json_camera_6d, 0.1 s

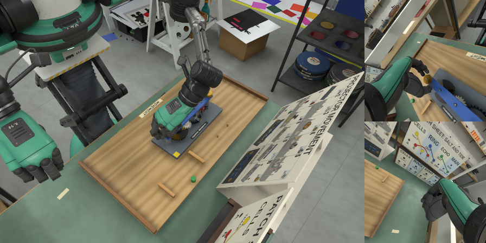R -248 90 511, -1 61 79, 71 56 -42, 0, tips 21 44 80, 17 48 124, 6 44 75, -10 40 66, -22 38 59. L -41 28 769, 0 61 79, 90 -35 27, 33, tips 14 -22 124, 24 -71 125, 6 -71 125, -10 -41 59, -21 -40 53. Base. Camera 724, 1 -61 -79
{"right": {"position": [-0.248, 0.090, 0.511], "rotation": [0.701, -0.562, 0.440, 0.713, 0.558, -0.423], "gripper": 0.000, "thumb": [0.021, 0.044, 0.080], "index": [0.017, 0.048, 0.124], "middle": [0.006, 0.044, 0.075], "ring": [-0.010, 0.040, 0.066], "little": [-0.022, 0.038, 0.059]}, "left": {"position": [-0.041, 0.028, 0.769], "rotation": [-0.438, -0.714, 0.546, 0.899, -0.345, 0.269], "gripper": 0.033, "thumb": [0.014, -0.022, 0.124], "index": [0.024, -0.071, 0.125], "middle": [0.006, -0.071, 0.125], "ring": [-0.010, -0.041, 0.059], "little": [-0.021, -0.040, 0.053]}, "base": [0.000, 0.000, 0.000]}

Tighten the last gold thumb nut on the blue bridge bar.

{"right": {"position": [-0.248, 0.089, 0.511], "rotation": [0.701, -0.561, 0.440, 0.713, 0.558, -0.424], "gripper": 0.000, "thumb": [0.021, 0.044, 0.080], "index": [0.017, 0.047, 0.125], "middle": [0.006, 0.044, 0.075], "ring": [-0.010, 0.040, 0.066], "little": [-0.022, 0.038, 0.060]}, "left": {"position": [-0.042, 0.026, 0.769], "rotation": [-0.804, -0.475, 0.358, 0.595, -0.631, 0.498], "gripper": 0.035, "thumb": [0.015, -0.022, 0.124], "index": [0.023, -0.071, 0.125], "middle": [0.006, -0.072, 0.125], "ring": [-0.010, -0.040, 0.064], "little": [-0.021, -0.039, 0.058]}, "base": [0.000, 0.000, 0.000]}
